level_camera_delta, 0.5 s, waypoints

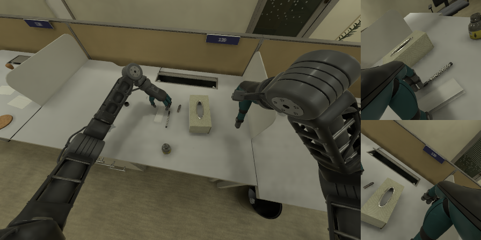R 186 319 238, 0 100 0, 18 0 98, 96, tips 15 -12 123, 21 106 124, 4 106 125, -13 107 122. L -111 535 416, 1 100 0, -98 1 21, 54, tips 15 -13 124, 21 -81 125, 4 -81 125, -12 -82 122. Base. Head 10 58. Camera 1320, 0 85 52, 100 0 0

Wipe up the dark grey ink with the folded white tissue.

R500500500 L500522500500500500501t500500499i500500500m500500500r500500500 B500500500
